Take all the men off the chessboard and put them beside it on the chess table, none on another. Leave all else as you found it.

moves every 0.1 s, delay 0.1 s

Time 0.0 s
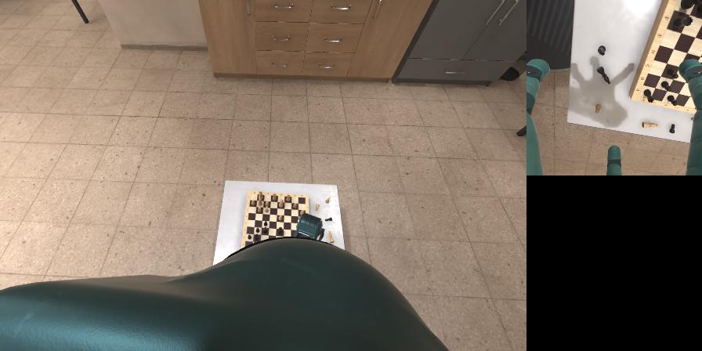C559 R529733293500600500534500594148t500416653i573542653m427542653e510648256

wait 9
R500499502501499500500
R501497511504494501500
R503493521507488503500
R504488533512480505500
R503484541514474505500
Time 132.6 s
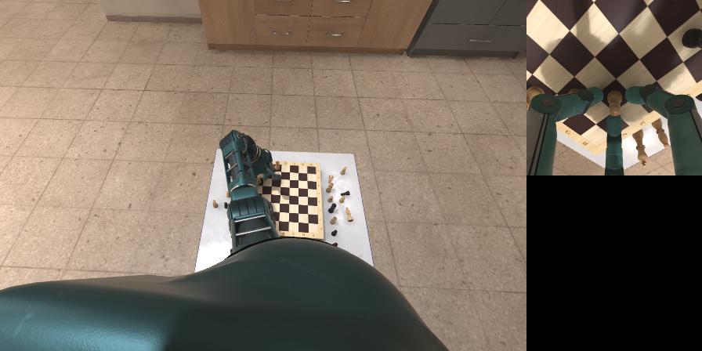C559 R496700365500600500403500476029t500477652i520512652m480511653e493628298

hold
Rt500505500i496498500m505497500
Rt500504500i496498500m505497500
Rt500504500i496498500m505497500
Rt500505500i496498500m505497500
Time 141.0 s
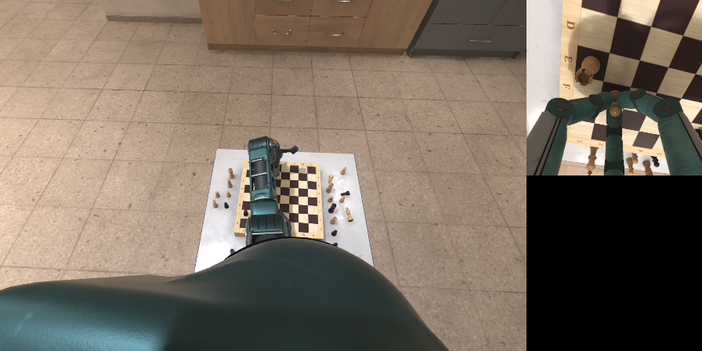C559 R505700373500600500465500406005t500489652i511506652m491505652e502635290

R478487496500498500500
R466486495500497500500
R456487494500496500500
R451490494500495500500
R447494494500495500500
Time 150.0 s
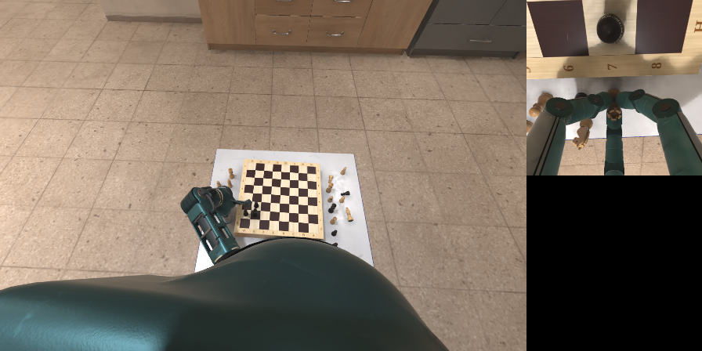C559 R465711333500600500441500419006t500489651i510506651m491505652e491645264

hold
R500500500
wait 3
Rt500507497i492494495m509494495
Rt500503499i496497498m504498498
Rt500499500i501500500m499500500
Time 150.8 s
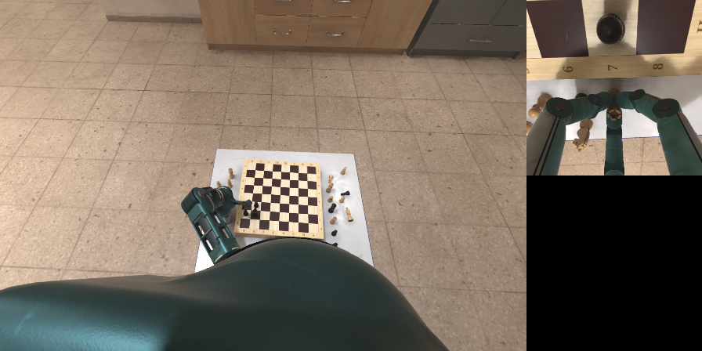C559 R465711333500600500441500419007t500488652i510506652m490506652e491645264

hold
Rt500498500i501501500m499501500
Rt500498500i502501500m498501500
Rt500495500i504502500m496503500
Rt500494500i506504500m493504500
Rt500495500
Rt500497501
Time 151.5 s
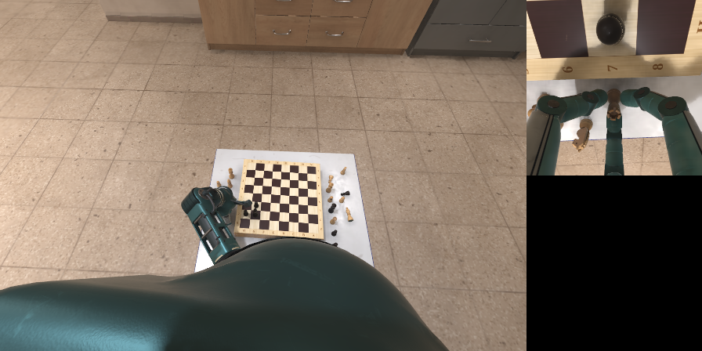C559 R465711333500600500441500419022t500481652i516509652m483510652e491645264

Ri502501501
R500492500
R500482500t500499500
R503469500
R507459500500498500500
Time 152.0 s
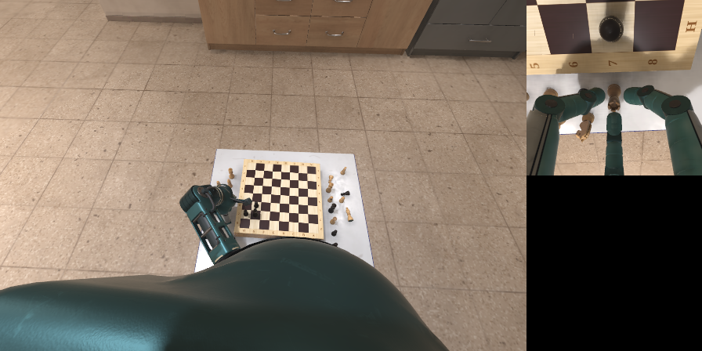C559 R466704333500600500441500419026t500479653i518511653m482511652e492645263

R511455500500496500500
R513455499500495500500
R515455498499495499500
R516455498499495499500
R518454499499494500500
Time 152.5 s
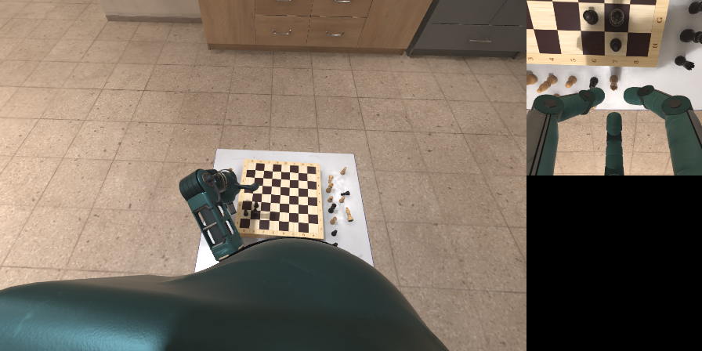C559 R473680332500600500448500415026t500479653i518511653m482511652e494646263

R520453499500494500500
R522454499500495500500
R521459498499495499500
R518484498499495499500
R512515500500494500500
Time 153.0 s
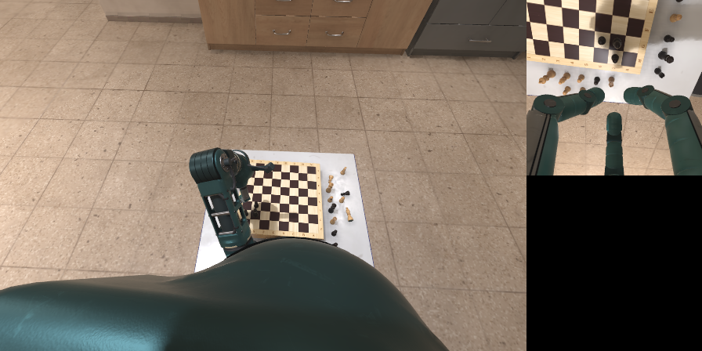C559 R483660332500600500457500410026t500478653i518511653m482511652e495644268

R508538500500495500500
R503545500500497500500
R501544499
R500539500
R501525500
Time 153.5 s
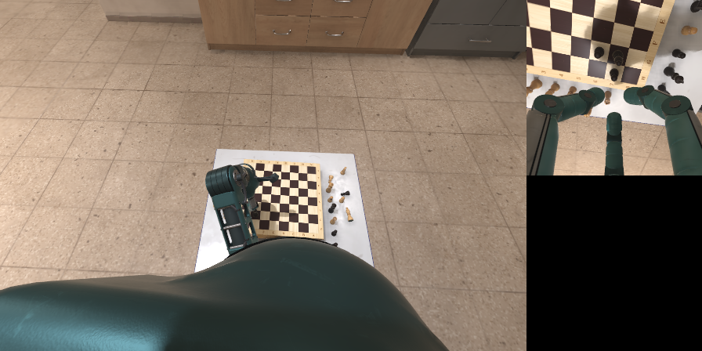C559 R485681332500600500461500408026t500478653i518511653m482511652e500647258

hold
R500501500
hold
R500500499500499500500
R499505499
R497513499
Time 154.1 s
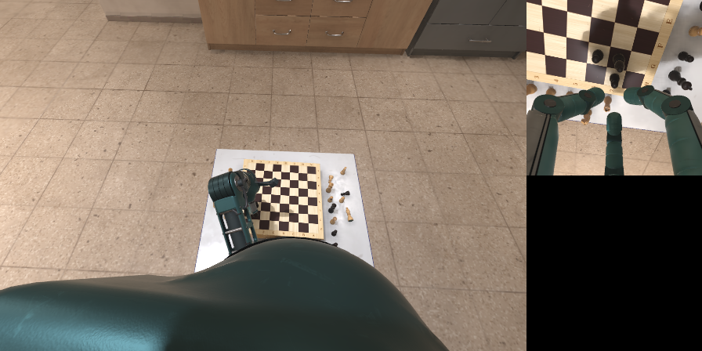C559 R485683331500600500462500408026t500478653i518511653m482511652e500648256

R497528499
R498541499
R499538499
R499523499
R499510500
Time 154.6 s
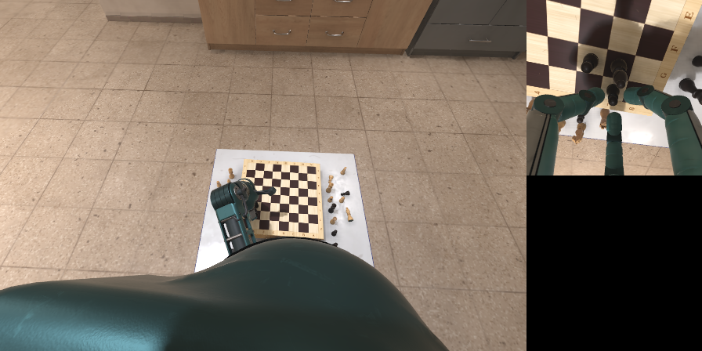C559 R484699331500600500462500408026t500478653i518511653m482511652e501648253

hold
hold
hold
Rt500505500i496497500m503498500
Ri495497500
Rt500505500i495497500m504498501
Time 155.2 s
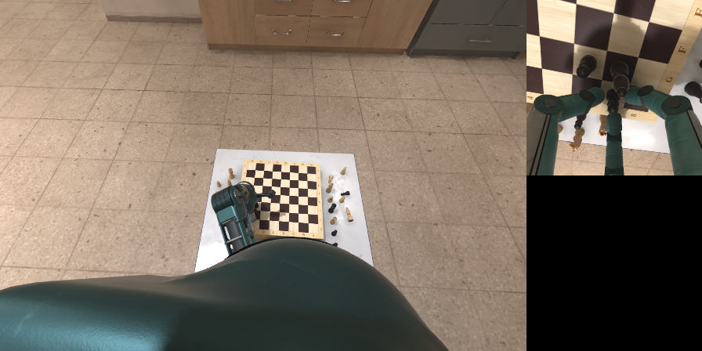C559 R484700331500600500462500408022t500481653i517510653m483510652e501648253

Rt500505500i495497500m504498501
Rt500505500i495497500m504498500
Rt500505500i495497500m505497500
Rt500500499i499499499m505497499
Rm505497500
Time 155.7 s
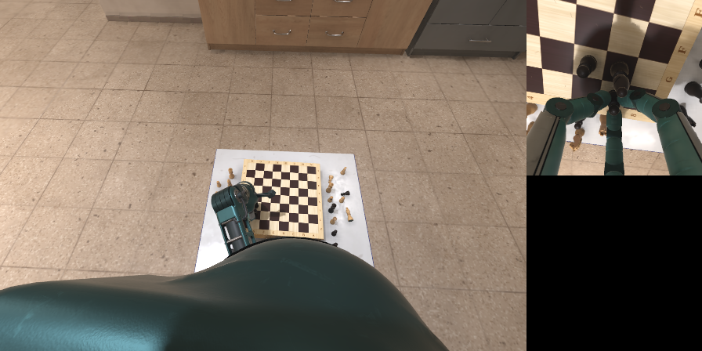C559 R484700331500600500462500408009t500487653i511506654m489507653e501648253

R499498499m505497500
R496494497t500504499i495497498m503498498
R490491491500501500500t500508497i490494495m506496495
R481491482500503500500t500509497i489493495m507496495
R474495475500505500500i491494495
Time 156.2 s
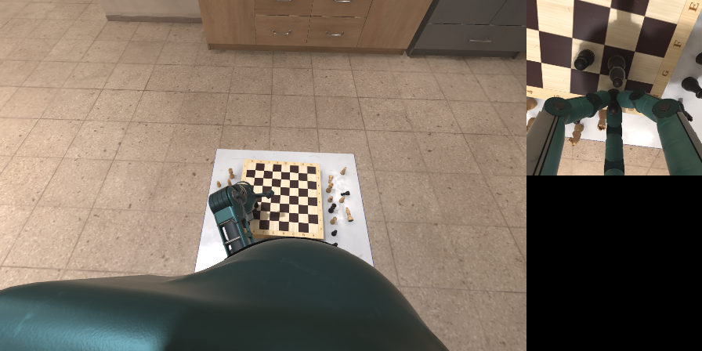C559 R481698328500600500461500408006t500487652i510506652m492505652e501648252

R470501471500507500500i490494495m507496496
R471508471499508500500t500509496i489493494m508495495
R473516473499509500500t500510495i488492493m509494494
R478524478499508500500i488492493
R487529486500507500500t500508496i491494495m506496496
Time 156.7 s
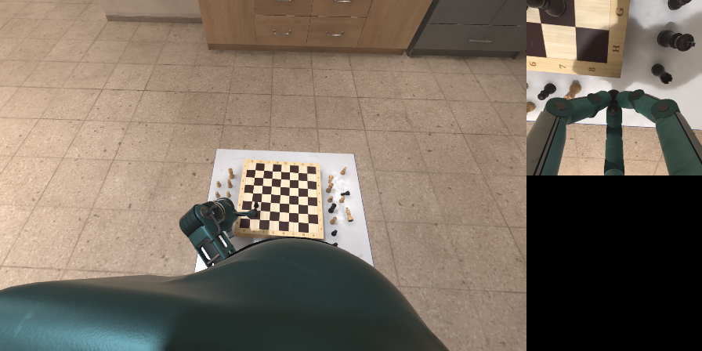C559 R467701314500600501449501414005t500487652i510506653m492504652e500648249

R494529493500505500500t500507497i492494495
R498521498i492494495m506496496
R499512500i492493495m506496496
R500505500i492493495
Rt500508496i492493495
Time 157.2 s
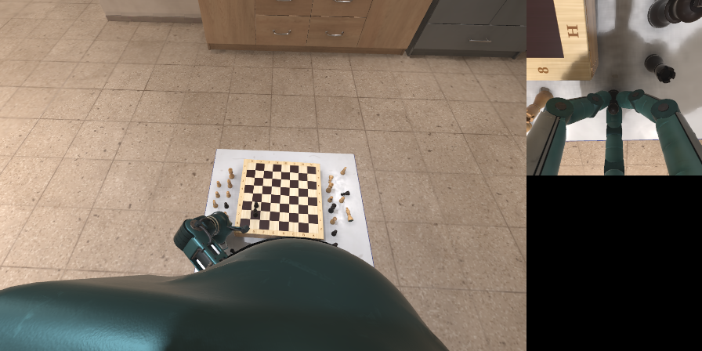C559 R464712311501600501444501417005t500487653i510506652m492504652e499648249

Rt500509496i491493495m507495496
Rt500510495i490492494m508494495
Rt500506497i494495496m505497497
Rt500501500i499499500m501499500
Rt500499500i501500500m499500500
Rt500498500i501501500m498501500
Rt500498500i502501500
Rt500498500i502501500m498501500
Rt500493500i507504500m492504500
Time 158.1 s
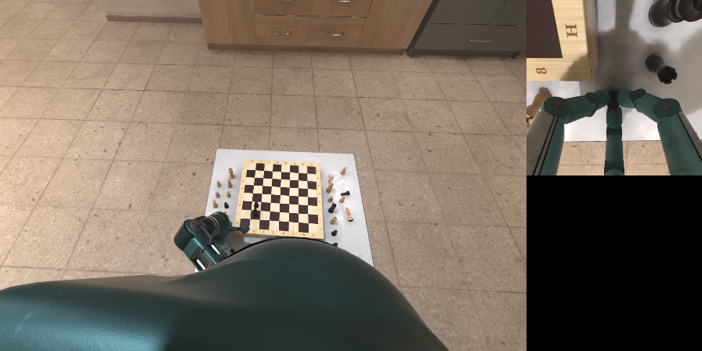C559 R464712311500600500444501417010t500484653i512507653m490506652e500648249

Rt500492499m492505500
Rt500496500
hold
R500496500t500501500
R500486500
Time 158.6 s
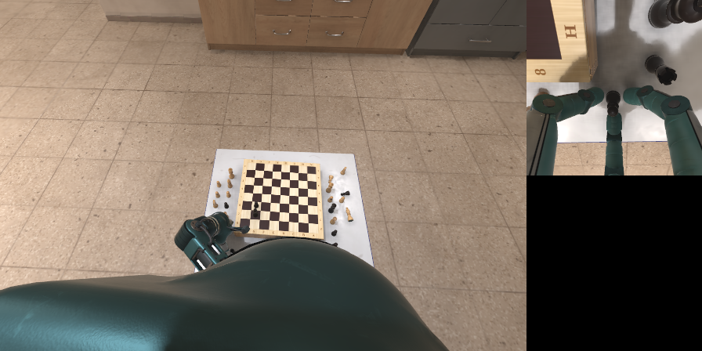C559 R464712311500600500444501417026t500478653i518510653m482510652e500648249

R503476502
R509468507500501500500
R517466512499502500500
R524469516500502500500
R529473519500503500500
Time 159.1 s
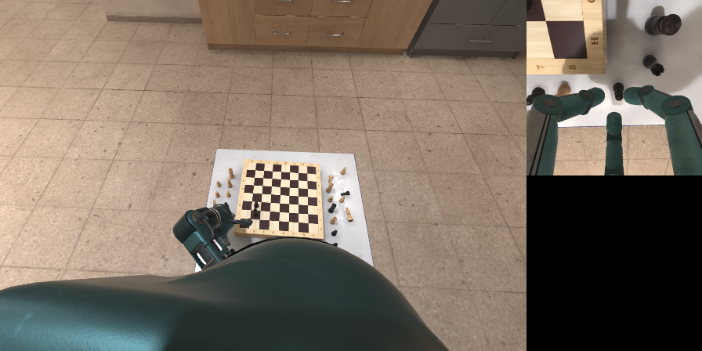C559 R469698315500600500443500418026t500479652i518511653m482510652e500648249

R531477520500503500500
R531480522500503500500
R532482523
R532483522500501499500
R530486521
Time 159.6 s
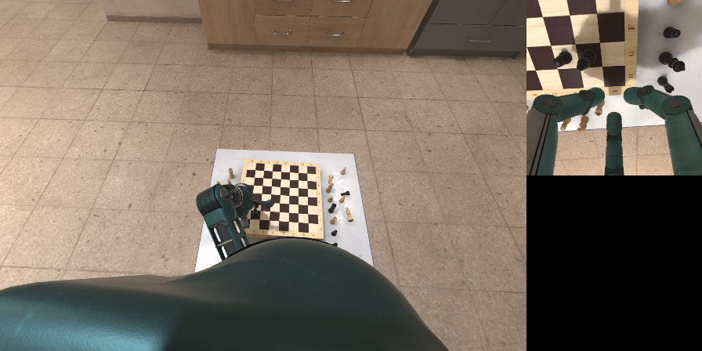C559 R486687326499600500439499421026t500479652i518511653m482510652e500648255

R525491516
R513496509
R504498502
hold
hold
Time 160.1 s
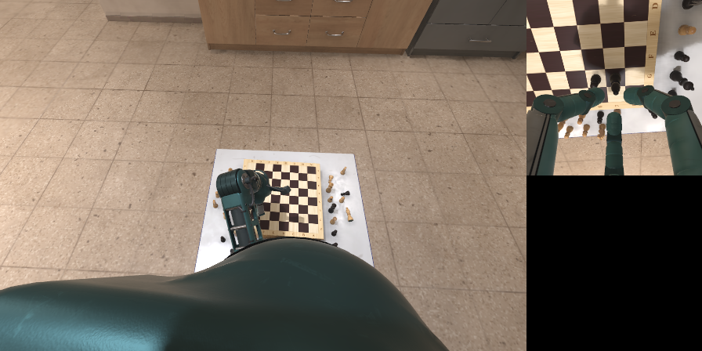C559 R494684331500600500439500421026t500479652i518511653m482510652e501647257

R499519499
R498536497
R499533497
R500518499
R500507500
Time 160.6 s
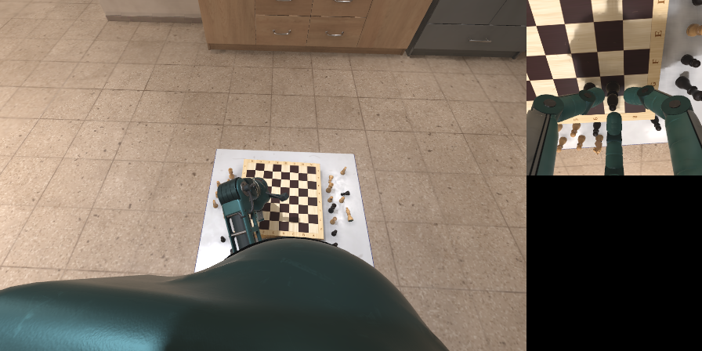C559 R493695330500600500439500421026t500479652i518511653m482510652e501648254

hold
R500500500
hold
Rt500502500i497498499m501499500
Rt500505500i495497499m503498500
Ri495497500
Rt500505500i496498500m503498500
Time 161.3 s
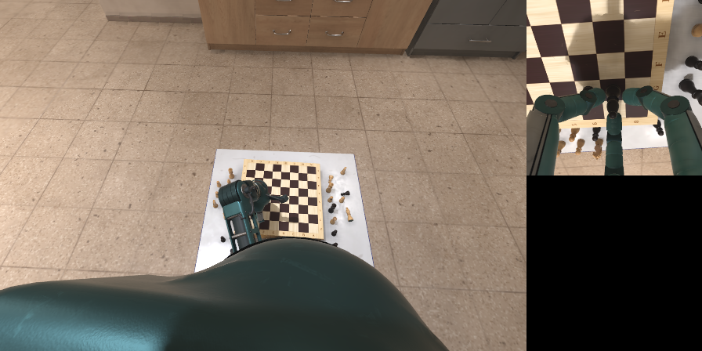C559 R493696330500600500439500421020t500482652i515509652m484509652e501648254

Rt500505500i496498500m504498500
Rt500505500i496498500
Rt500505500i496498500m504498500
Rt500502499i498499499m502499499
Rt500505497i493496496m507496496
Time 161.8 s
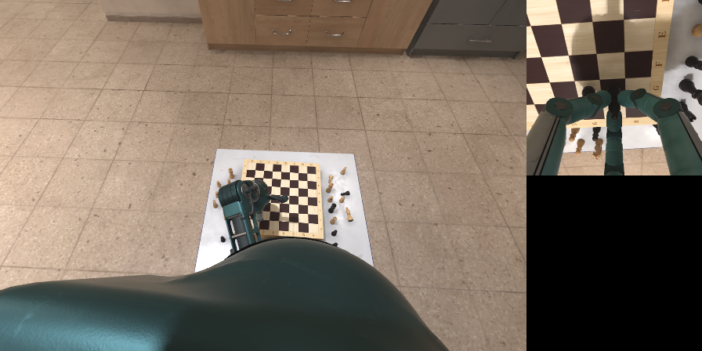C559 R493696330500600500439500421011t500487653i512507653m487508653e501648254

Rt500508495i489494493m511494493
R499500500t500509495i488493492m512493493
R496496499
R491491497500501500500m511494494
R478489493i489494494
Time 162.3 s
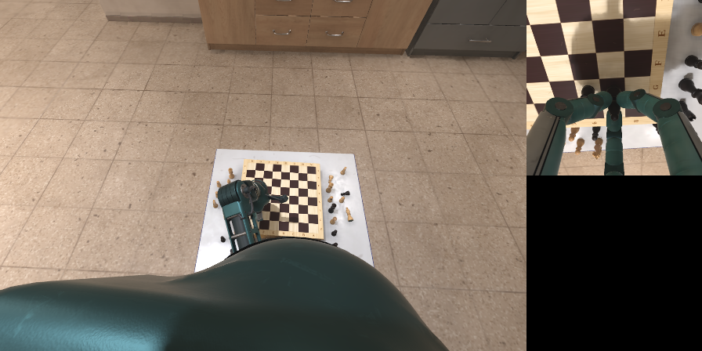C559 R492695330500600500439500421009t500488652i510506652m488507652e501648254

R465491489
R455496487
R452502486
R456514487
R465526490
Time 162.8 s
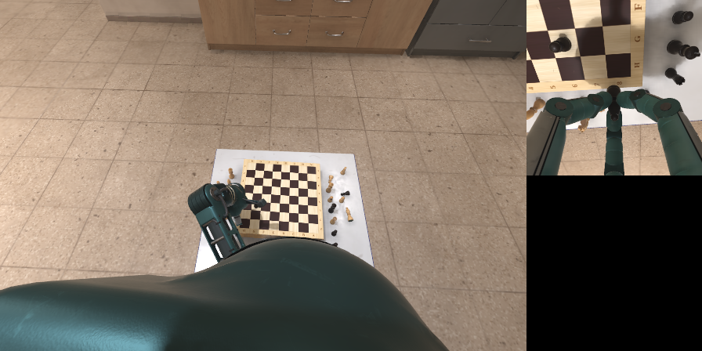C559 R472693324501600500438501421009t500488652i511506652m488507652e496647256

R480534494
R492534499
R499525500
R501515501
R501507500
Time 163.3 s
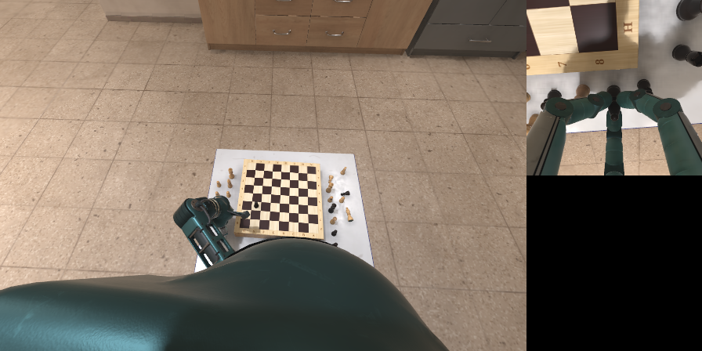C559 R465708322500600500438500421009t500488652i510506652m488507652e494647257

hold
hold
R500500500
hold
hold
hold
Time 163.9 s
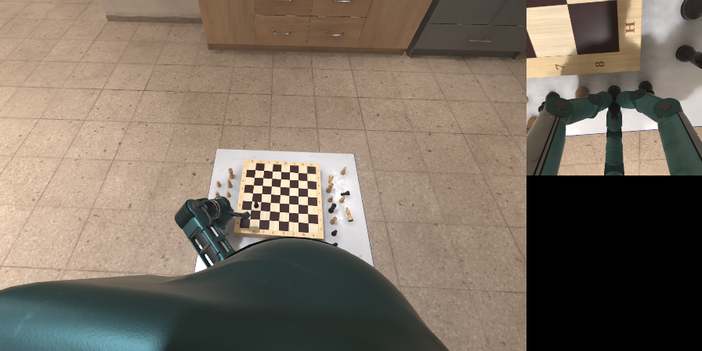C559 R465708322500600500438500421009t500488652i510506652m488507651e494647257

R500500500
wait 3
Ri489494494
Rt500504498i495497497m505497497
Rt500499500i500500501m500500501
Ri501500500m499500500
Rt500498500i501501500m499501500
Rt500498500i502501499m498501499
Rt500497500i503502500m497502500
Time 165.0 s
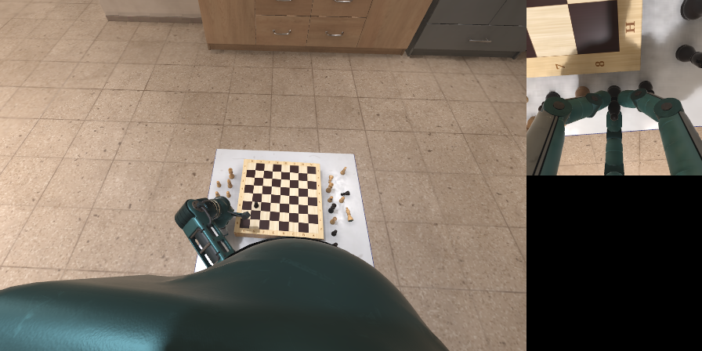C559 R465708322500600500438500421013t500486652i512507652m486508652e494647257

Rt500494500i505503500m495503500
Ri505503500m497502500
Rm498501500
hold
R500494500i501501501m500500501
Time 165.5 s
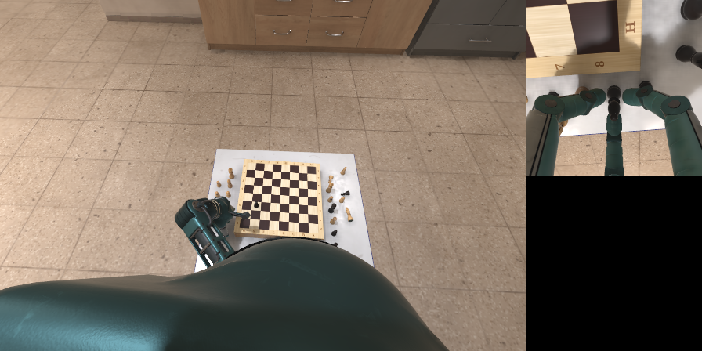C559 R465708322500600500438500421025t500480652i518510652m482510652e494647257

R500485499t500499501
R502475500
R505468503
R513468508
R522473513500501500500
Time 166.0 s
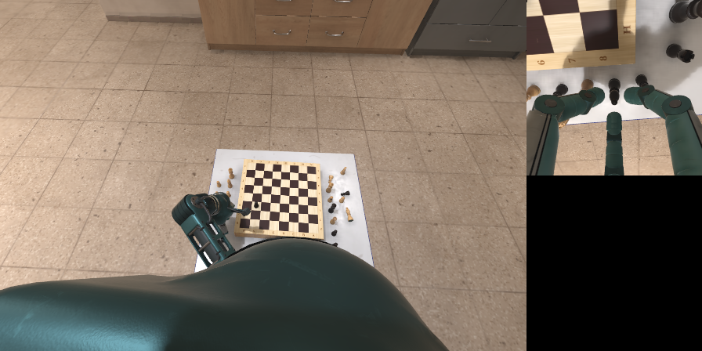C559 R466697323500600500438500421026t500479653i519511653m482510653e495647257

R530482518
R533488521
R535494522
R536497521
R536499520
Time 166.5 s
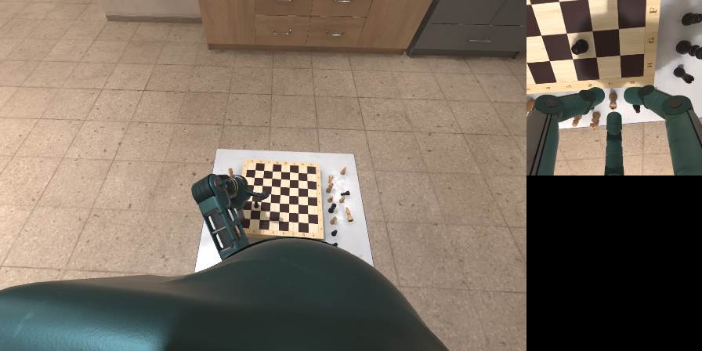C559 R482689333500600500438499422026t500479653i519511653m482510653e498647261

R533501519
R524502513
R511501506
hold
hold
